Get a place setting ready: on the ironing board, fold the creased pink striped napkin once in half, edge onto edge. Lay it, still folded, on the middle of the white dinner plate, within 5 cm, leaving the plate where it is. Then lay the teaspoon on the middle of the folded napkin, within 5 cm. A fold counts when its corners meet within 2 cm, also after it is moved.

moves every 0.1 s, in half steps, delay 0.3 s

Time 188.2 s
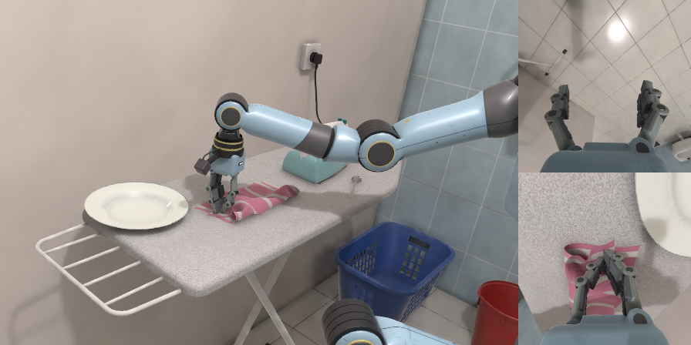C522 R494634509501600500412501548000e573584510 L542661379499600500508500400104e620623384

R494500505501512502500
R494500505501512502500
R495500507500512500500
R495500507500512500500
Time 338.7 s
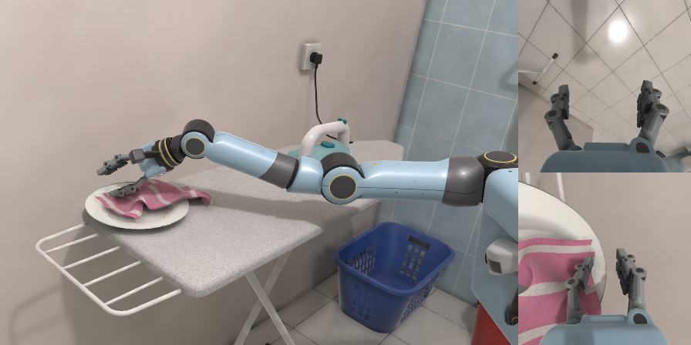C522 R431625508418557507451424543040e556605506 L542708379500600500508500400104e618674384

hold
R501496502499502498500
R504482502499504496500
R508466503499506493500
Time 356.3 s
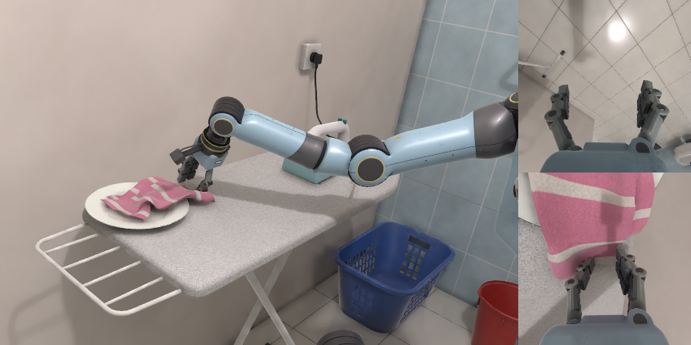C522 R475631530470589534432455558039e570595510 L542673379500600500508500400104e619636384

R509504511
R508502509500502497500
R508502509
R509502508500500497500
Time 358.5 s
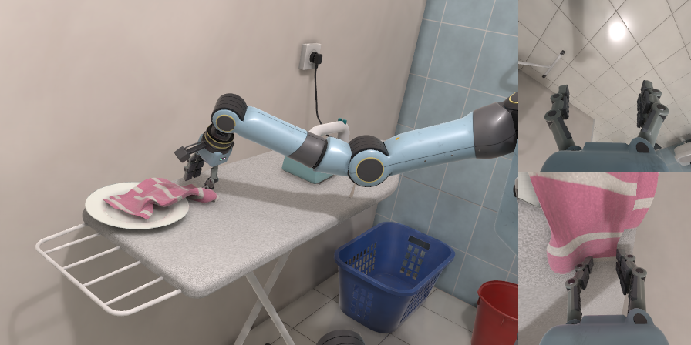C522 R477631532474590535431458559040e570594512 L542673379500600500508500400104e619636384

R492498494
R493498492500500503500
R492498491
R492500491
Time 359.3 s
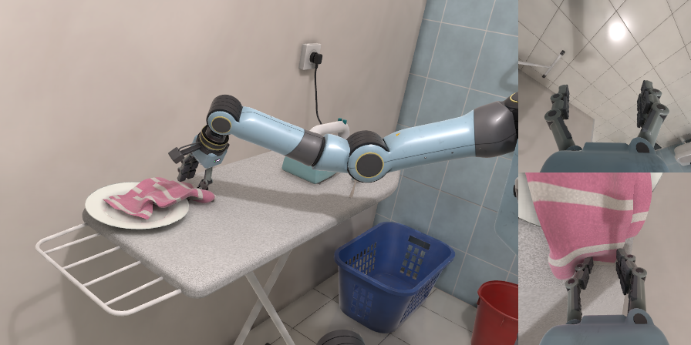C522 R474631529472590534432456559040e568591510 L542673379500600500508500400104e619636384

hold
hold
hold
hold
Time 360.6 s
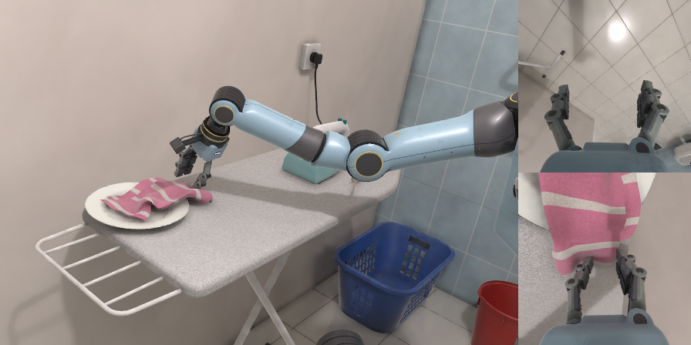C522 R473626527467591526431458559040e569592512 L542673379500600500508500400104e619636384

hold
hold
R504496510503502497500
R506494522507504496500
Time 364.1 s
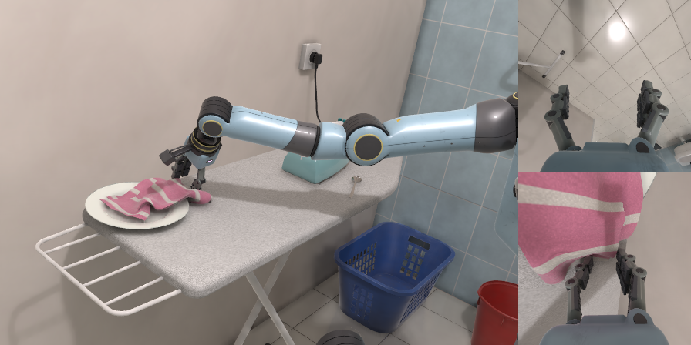C522 R471631531474588541433453558040e566582508 L542673379500600500508500400104e619636384

R512500514499500498500
R512500514
R509498513
R512500514
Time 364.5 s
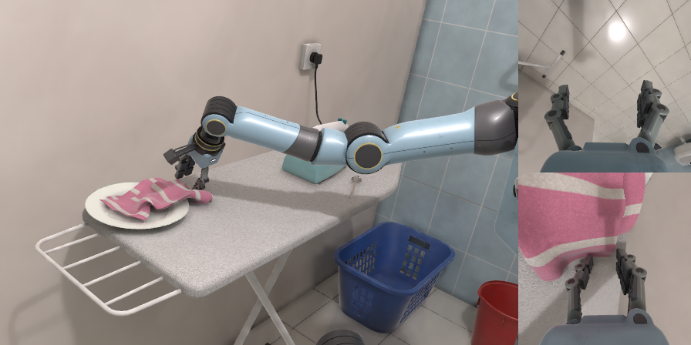C522 R473631534474588540433454558040e567588510 L542673379500600500508500400104e619636384

R512500514
R512500514
R510500515497500500500
R510500515
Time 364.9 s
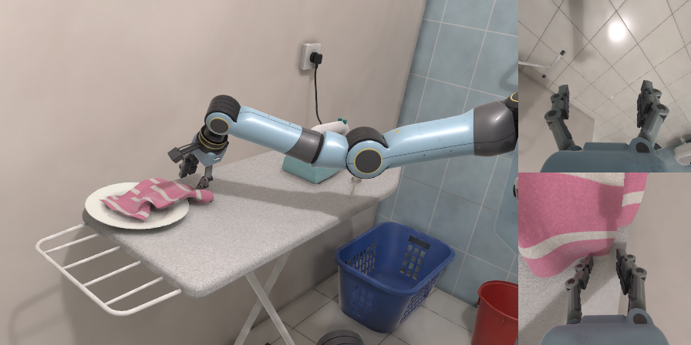C522 R475631536474588540433454558040e569591512 L542673379500600500508500400104e619636384

R510500515
R510500512
R509498508
hold
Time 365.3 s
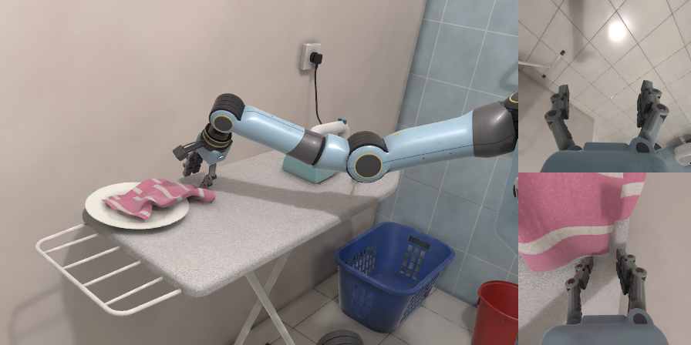C522 R477631539474588539433455559040e570594514 L542673379500600500508500400104e619636384

R500500500
hold
hold
hold
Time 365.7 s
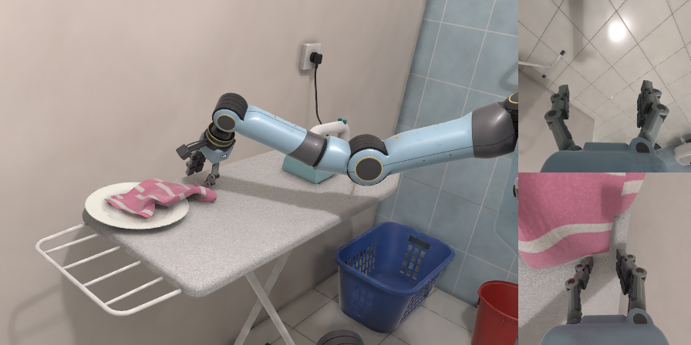C522 R478631540474588539433455559040e571595515 L542673379500600500508500400104e619636384

hold
R502482499
R502466499501498502500
R500454497503498503500
R498456494501498504500
R483448483496496511500
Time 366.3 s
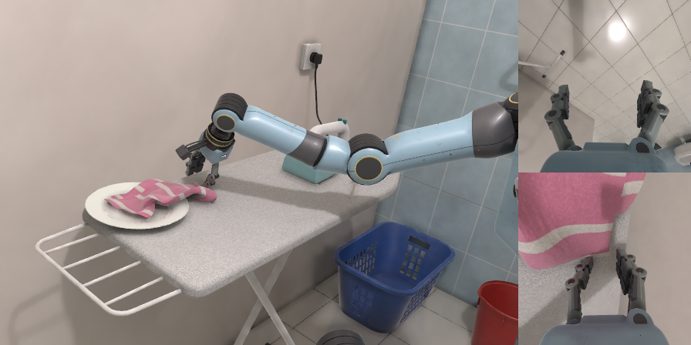C522 R478628540474588539433454558040e570595515 L542673379500600500508500400104e619636384

R471442472491490521500
R460446460490486525500
R455458457490484525500
R448468452490486525500
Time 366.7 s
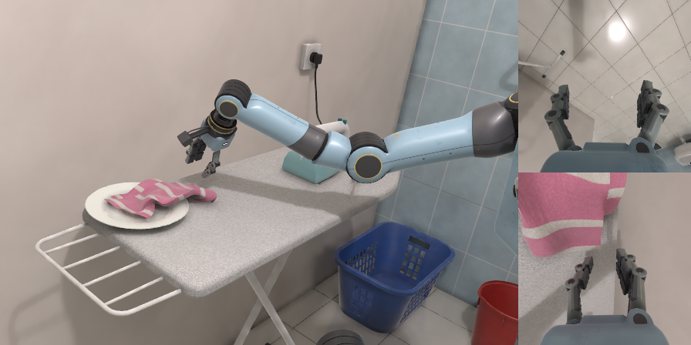C522 R475618537466587536434450557040e570593514 L542673379500600500508500400104e619636384

R445476449491486523500
R444482445491484523500
R443488443491484523500
R442494445491484523500
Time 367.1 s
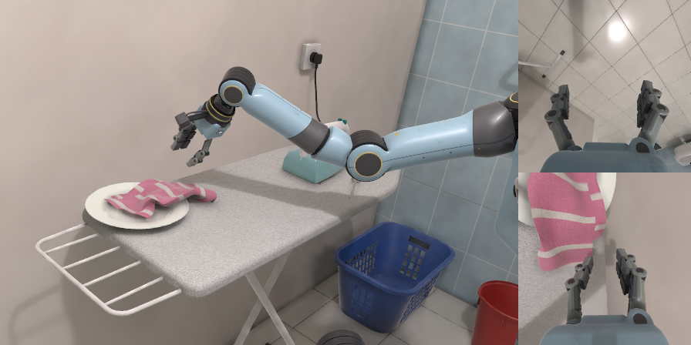C522 R466612529451583527437444554040e569592512 L542673379500600500508500400104e619636384

R445496449493486522500
R466498464497490515500
hold
R499498498
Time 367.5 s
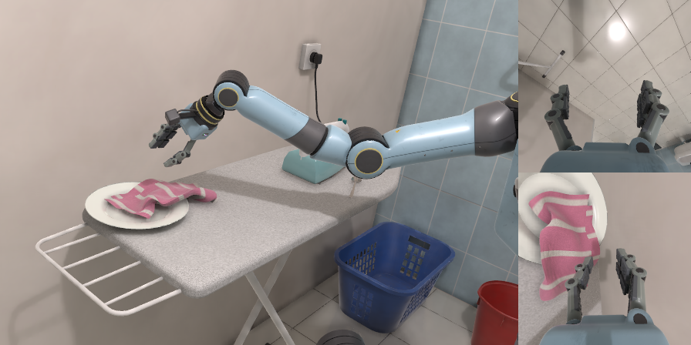C522 R453610517435574516441437551040e567588509 L542673379500600500508500400104e619636384

R500498503498500501500
hold
hold
L500500500
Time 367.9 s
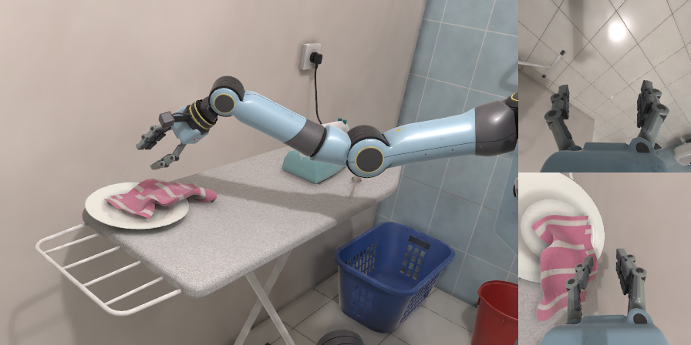C522 R452609515432572514442436550040e567588508 L542673379500600500508500400104e619636384

L500504500
Re497508500 L500512500e500512500
R503498500e494514500 L503518500e500522500
Re493520501 L503524500e500530500
R500494500e492520499 L500526500e500532500
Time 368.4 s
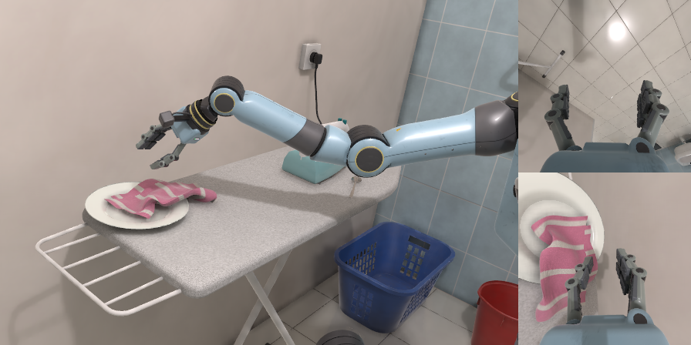C522 R452609515432572514442436550040e567588508 L542674379500600500508500400104e619637384

Re490522501 L500532500e497538500
R500496500e489526499 L500536500e497542500
Re489528499 L501540502e498546501
Re487528501 L503542500e498548501
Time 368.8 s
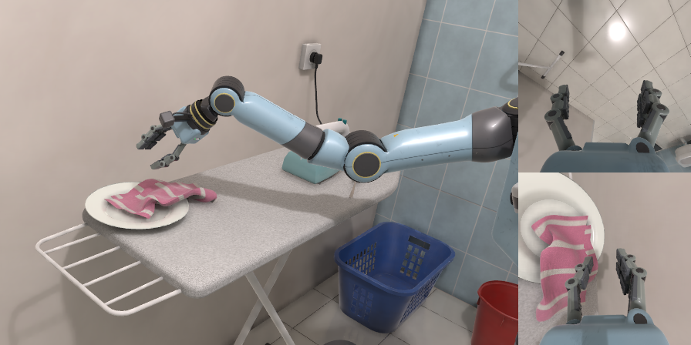C522 R452609515432572514442436550040e566593508 L542680379500600500508500400104e619643384

Re487530501 L503544500e499548498
Re486528499 L500546500e499548498
Re486528499 L500546500e497548500
Re486528499 L500546500e497548500
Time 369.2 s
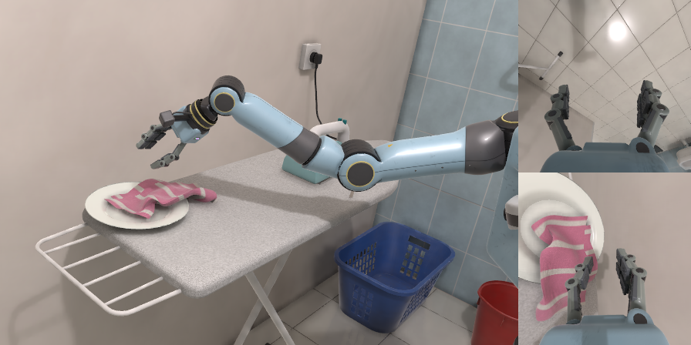C522 R452609515432572514442436550040e564599508 L542688379500600500508500400104e619653384

Re486528499 L500544500e497548500
R503498500e486526499 L500540500e497548500
R503500500e486526499 L500536500500500500500e497548500
Re486522499 L500532500e497542500
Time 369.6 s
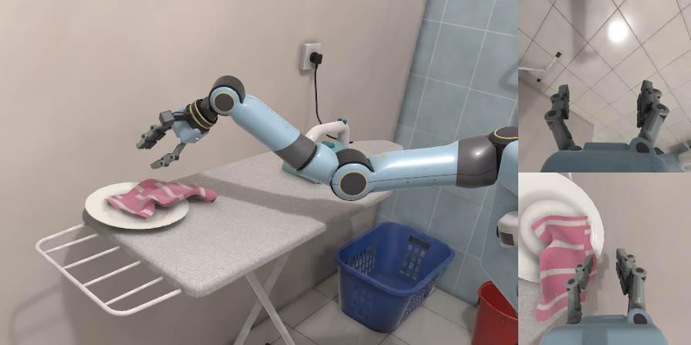C522 R452609515432572514442436550040e561605508 L542697379500600500508500400104e619662384

R500500500e489516499 L500530500e497536500
Re492512499 L500524500e500528500
Re494510500 L500520500e500522500
L500512500e500516500
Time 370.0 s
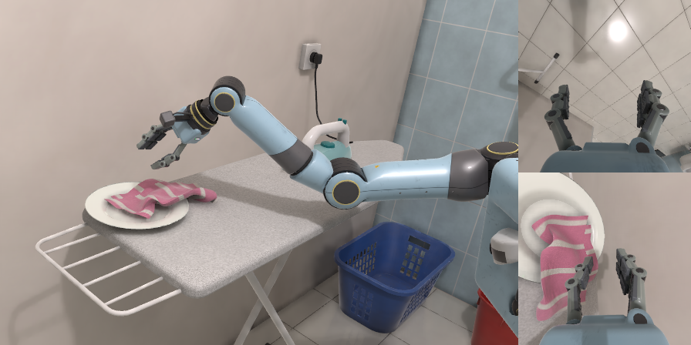C522 R452609515432572514442436550040e558609508 L542705379500600500508500400104e618671384

R500502500
hold
hold
hold
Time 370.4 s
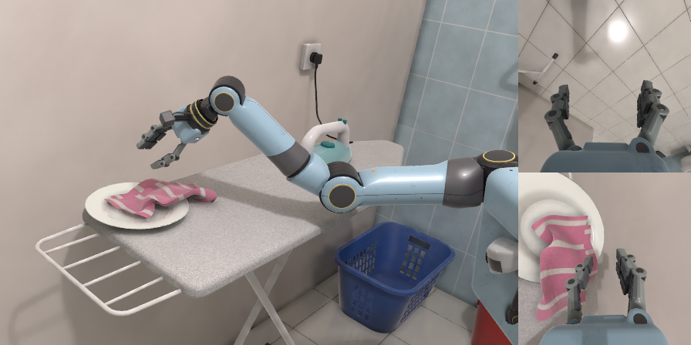C522 R452609515432572514442436550040e557611508 L542708379500600500508500400104e618674384

hold
R481506482498496504500
R461512465495492507500
R449516454494488511500
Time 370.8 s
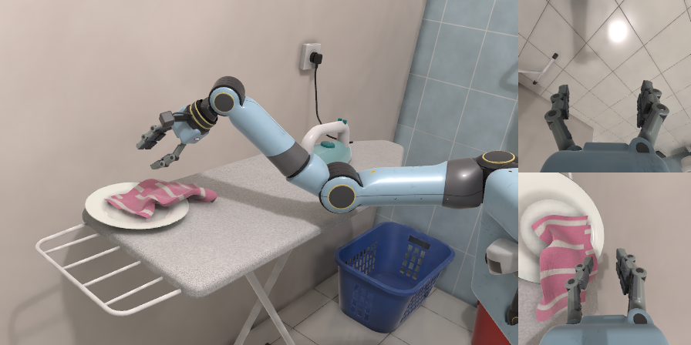C522 R452610515432572514442436550040e557611508 L542708379500600500508500400104e618674384

R451518455493488514500
R454526456493488514500
R459532459495490512500
R474524473497492508500
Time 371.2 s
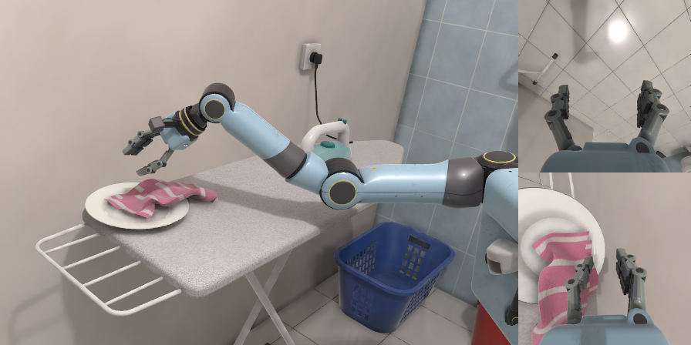C522 R442613506426567506443433549040e557607506 L542708379500600500508500400104e618674384

hold
hold
hold
hold
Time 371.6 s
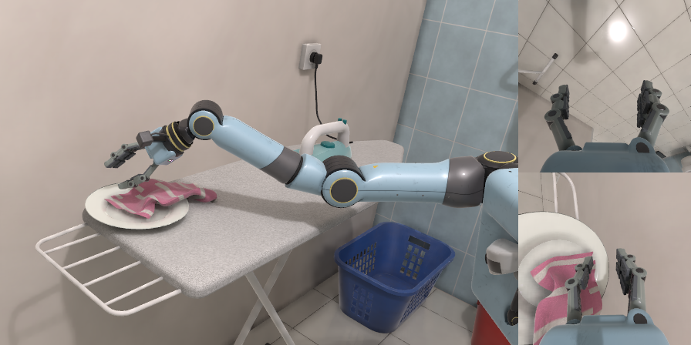C522 R437617501423564501444432547040e556605504 L542708379500600500508500400104e618674384

R492506499501500504500
R483512496501500507500
R476520494502498509500
R476518494504496510500
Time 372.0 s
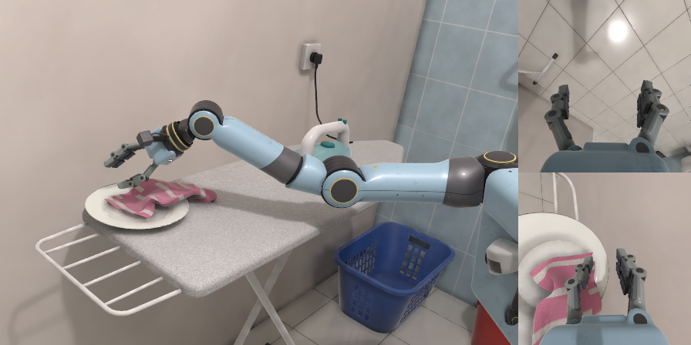C522 R436618501422563501445431547040e556606504 L542708379500600500508500400104e618674384

R480520499504496510500
R486520502504498507500
R493514504
hold
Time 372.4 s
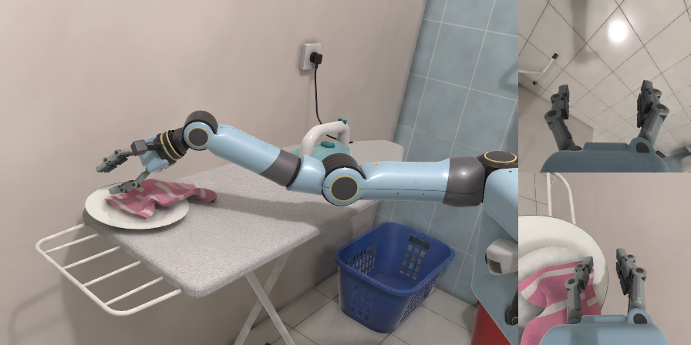C522 R432622501418558501449427545040e556604504 L542708379500600500508500400104e618674384

R500498500
hold
hold
hold
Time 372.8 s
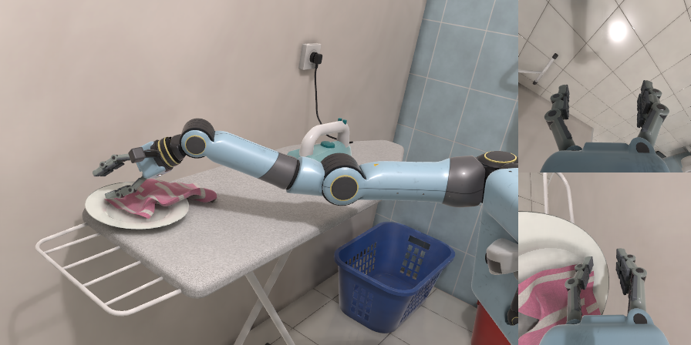C522 R431623501418557501449426544040e556604504 L542708379500600500508500400104e618674384

R501500502
R500504500500500503500
R500506500
R500508500
R500506500
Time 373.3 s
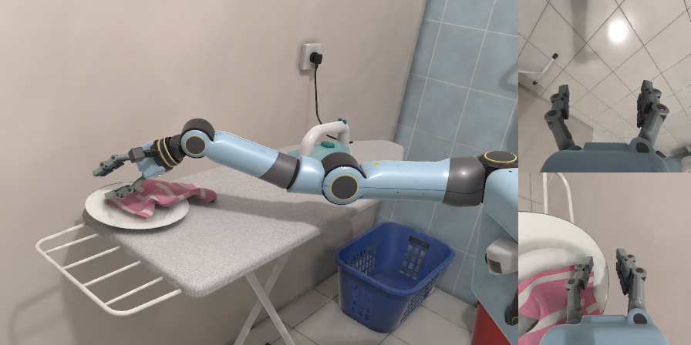C522 R431624501418557501450426544040e556604504 L542708379500600500508500400104e618674384

R501506502
R501506502
R500506500
R500508500
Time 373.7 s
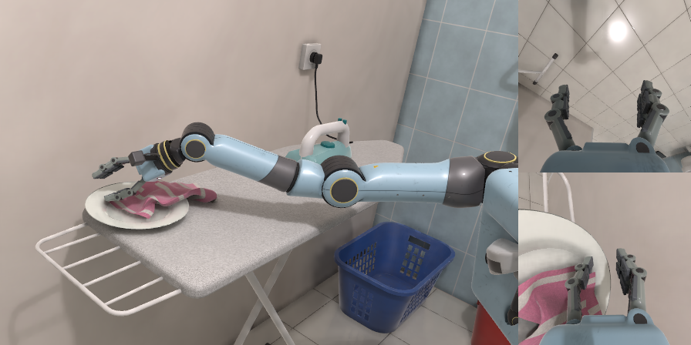C522 R431625501417556501450425544040e556606504 L542708379500600500508500400104e618674384

R500508500
R500506500
R500496500
hold
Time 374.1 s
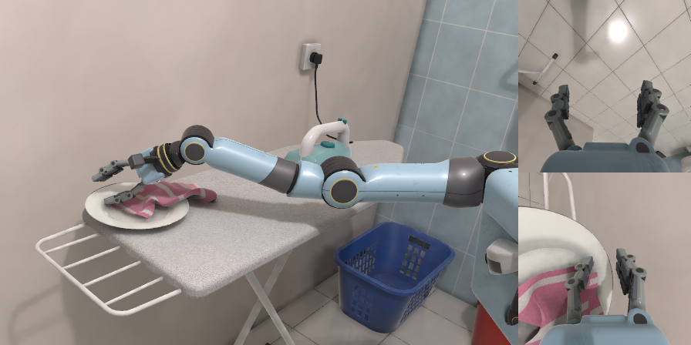C522 R431627501417556501450425544040e557606504 L542708379500600500508500400104e618674384

hold
hold
hold
hold
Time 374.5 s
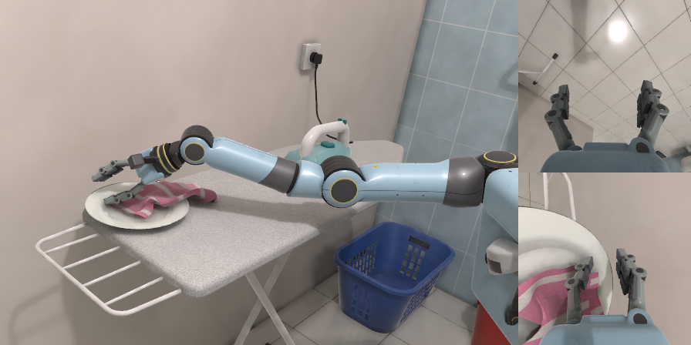C522 R430627501417556501450425544040e556606504 L542708379500600500508500400104e618674384

R503500503493504498500
R502500506485510497500
R502500509479514500500
R502500509477514501500
R502504509476516500500
R502500509476516500500
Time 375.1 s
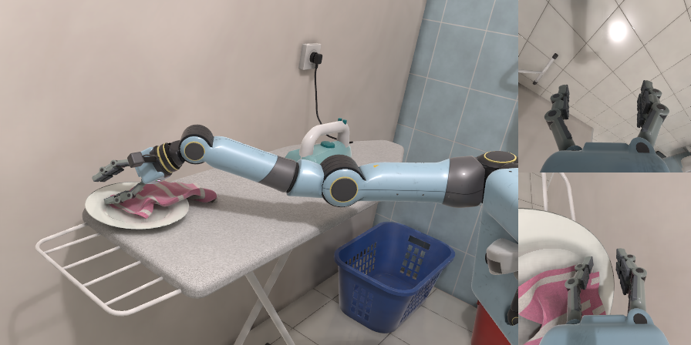C522 R431627502418557501452430553040e556605504 L542708379500600500508500400104e618674384

R502500506484512500500
hold
hold
hold
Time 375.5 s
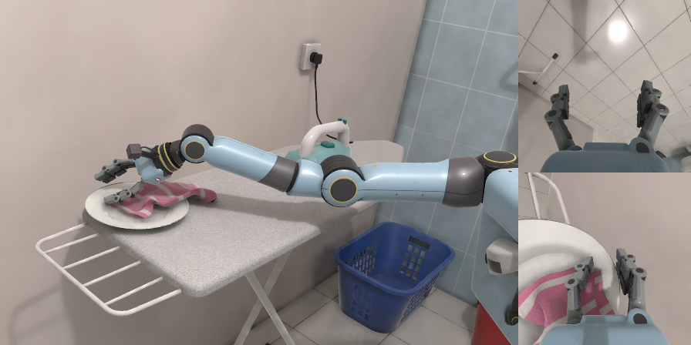C522 R431627504418557501458439567040e557606505 L542708379500600500508500400104e618674384

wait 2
R502500499
R500502497
hold
R502502499
R501498502
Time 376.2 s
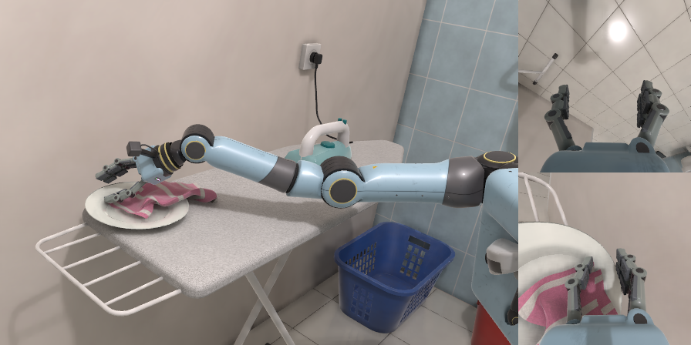C522 R431627503418557501459439568040e557607505 L542708379500600500508500400104e618674384

hold
R500498500
hold
hold
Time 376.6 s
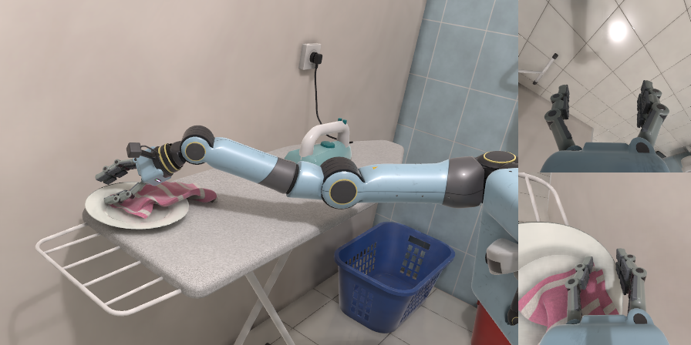C522 R431628503418557501459439568040e557607505 L542708379500600500508500400104e618674384

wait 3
R501500502
R501500504
R501500507
R501500507
R501500507
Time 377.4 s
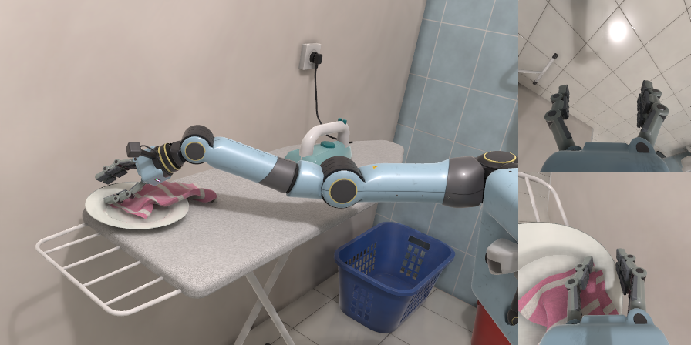C522 R431628503418557501459439568040e557607505 L542708379500600500508500400104e618674384

R502502506
R501502507
R501502507
R501500507
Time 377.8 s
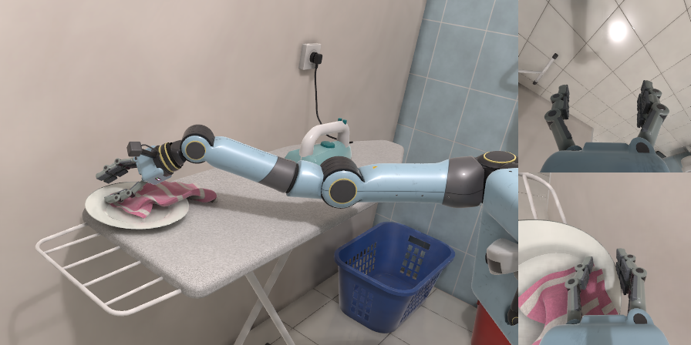C522 R431628505418557501459439568040e557607506 L542708379500600500508500400104e618674384

hold
hold
hold
R501488502
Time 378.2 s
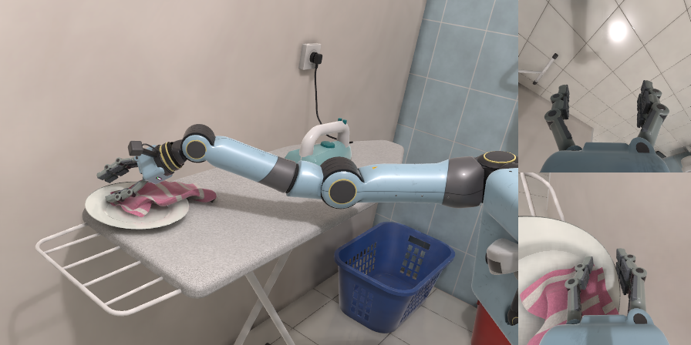C522 R431628506418557501459439568040e557608507 L542708379500600500508500400104e618674384

R504476502
R504468502
R505468506
R506476516502502499500
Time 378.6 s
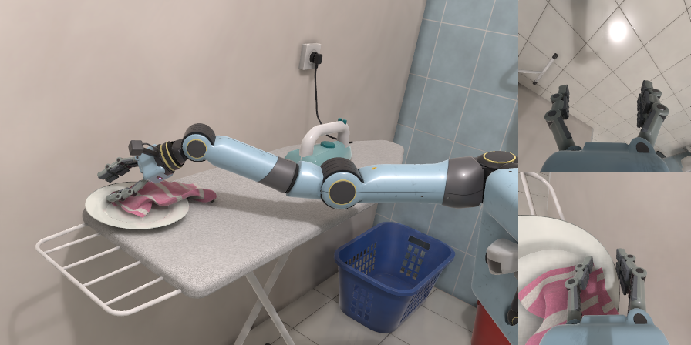C522 R432625506418557501459439568040e557608507 L542708379500600500508500400104e618674384

R509484529503504497500
R509494537505506496500
R508498540506506495500
R505510527503504495500
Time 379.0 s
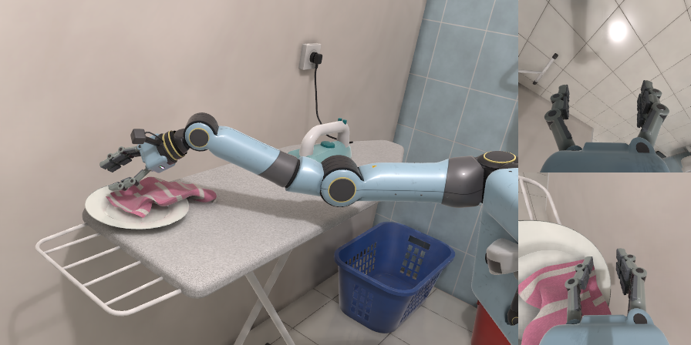C522 R433621510418558503459439568040e557607508 L542708379500600500508500400104e618674384

R503516513
R503514503
hold
hold
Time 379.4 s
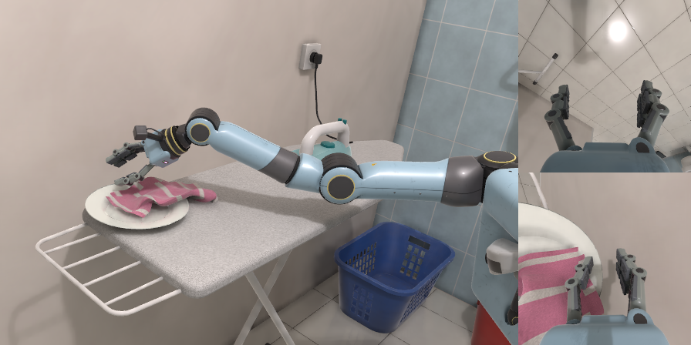C522 R434623515420560506459439567040e557607510 L542708379500600500508500400104e618674384

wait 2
R500500500
R500502500
R500504500500502500500
R500506500
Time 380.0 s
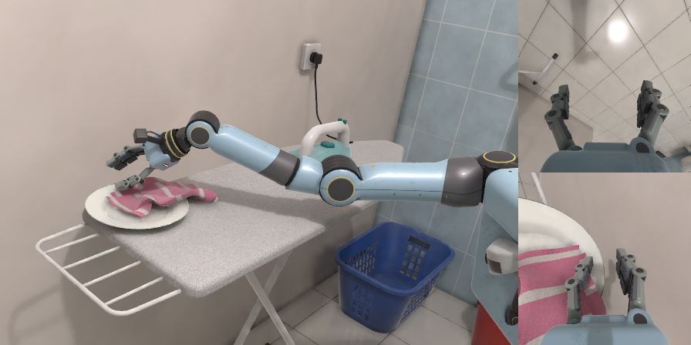C522 R434624515420560506459439567040e557607510 L542708379500600500508500400104e618674384

R500506500
R501506502
R501506502
R502506499
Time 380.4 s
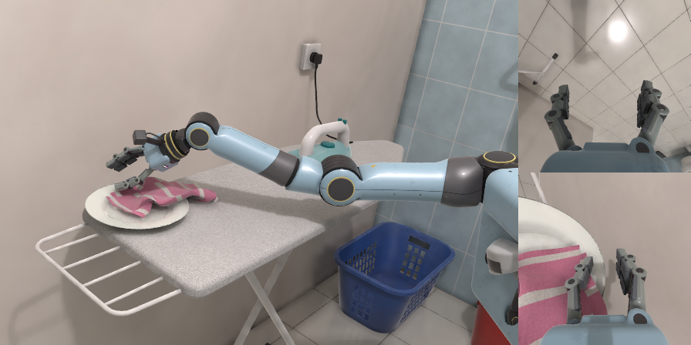C522 R433625515420560507460439568040e557608510 L542708379500600500508500400104e618674384

R500498500
hold
hold
R503500500
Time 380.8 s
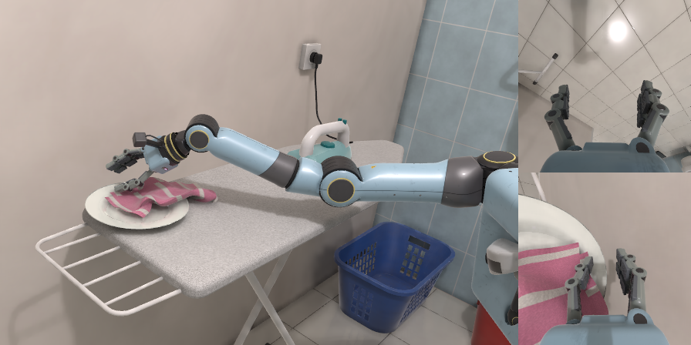C522 R434626514420560507460439568040e557608510 L542708379500600500508500400104e618674384

hold
hold
hold
R500500500
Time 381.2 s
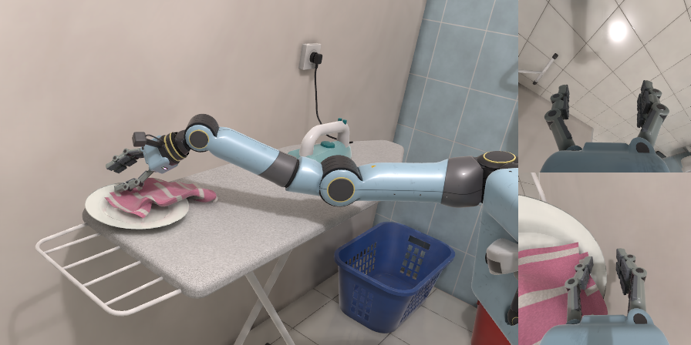C522 R434626515420560507460439568040e557608510 L542708379500600500508500400104e618674384

R499500498500498500500
R497500497500498503500
R496500495500498503500
R495500494500498503500
R493500492501496504500
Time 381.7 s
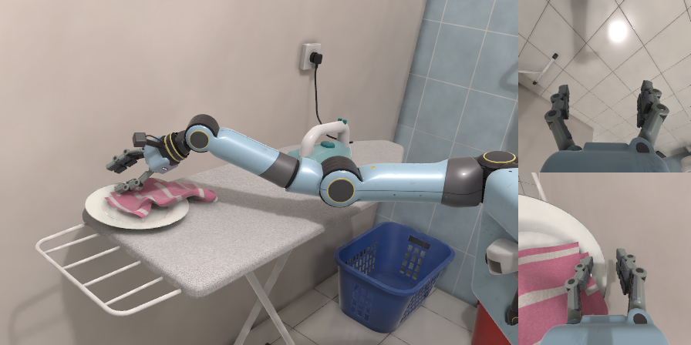C522 R433626514420560506459438567040e557608510 L542708379500600500508500400104e618674384

R495500494
R495500494501498504500
R495500494498498504500
R495500491498496504500
